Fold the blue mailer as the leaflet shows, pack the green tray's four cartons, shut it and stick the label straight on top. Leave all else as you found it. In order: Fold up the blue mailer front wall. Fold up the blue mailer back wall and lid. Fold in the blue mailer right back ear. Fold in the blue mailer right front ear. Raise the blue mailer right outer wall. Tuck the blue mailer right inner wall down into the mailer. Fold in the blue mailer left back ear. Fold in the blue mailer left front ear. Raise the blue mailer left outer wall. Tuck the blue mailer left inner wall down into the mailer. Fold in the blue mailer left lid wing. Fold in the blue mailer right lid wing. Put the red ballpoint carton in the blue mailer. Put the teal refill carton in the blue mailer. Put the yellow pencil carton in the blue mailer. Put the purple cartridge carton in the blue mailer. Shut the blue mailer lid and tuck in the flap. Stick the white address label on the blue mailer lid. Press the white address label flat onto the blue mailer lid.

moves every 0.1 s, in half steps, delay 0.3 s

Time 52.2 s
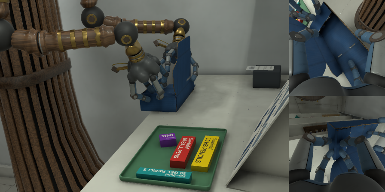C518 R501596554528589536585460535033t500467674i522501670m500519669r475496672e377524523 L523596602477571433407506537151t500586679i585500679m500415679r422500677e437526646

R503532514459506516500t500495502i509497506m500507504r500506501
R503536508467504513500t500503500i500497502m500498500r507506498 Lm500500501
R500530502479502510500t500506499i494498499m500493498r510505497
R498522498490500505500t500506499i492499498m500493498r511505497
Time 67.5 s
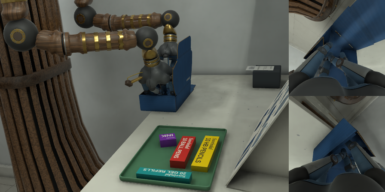C518 R506607562514594532535465587000t500529660i532505689m499537691r467504689e395526526 L517600598489593465535537586000t500473661i528495689m499465690r468497690e427525657

L531436527495498486500i504500501
Rt500502498r488495503 L499424532492494483500i501501500
Ri504493501r487495503 L474448555490480485500
L457480575489464489500t500498498r501500500
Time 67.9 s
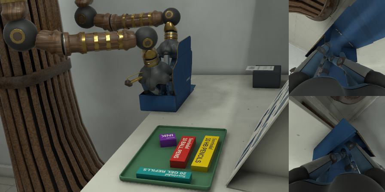C518 R506607562514594532535465587000t500528661i531505689m499537691r467504689e395526526 L520596600490593464535537586000t500473661i531494689m499465690r468496690e428525656

Rr484495503 L453504587489456491500
Rr490495502 L453514587489454491500
Rr489495502 L453518585489454493500t500498499
Ri505494502r486495502 L454516581489456493500
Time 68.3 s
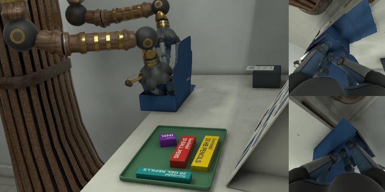C518 R506607562514594533534465587000t500528660i532505689m499537691r469504690e395526526 L517585611506591458527539588000t500473661i532494689m499465690r467496690e412521665

L461514570491462493500t500497497
Rr490494501 L470512557493470495500t500497497e434466481
Rr485494502 L480510538496478496500
Rr493494501 L488506521498486498500
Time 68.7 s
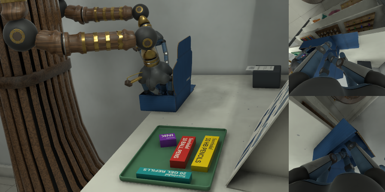C518 R506607562514594532535465587000t500528660i531505689m499537691r468504690e395526526 L507588629525586456499545589000t500473661i532494689m499465690r469496690e388510670

Ri508494502r484494502 L497504508
L500502502
Ri508494502r483494501
Ri509494502r483494501
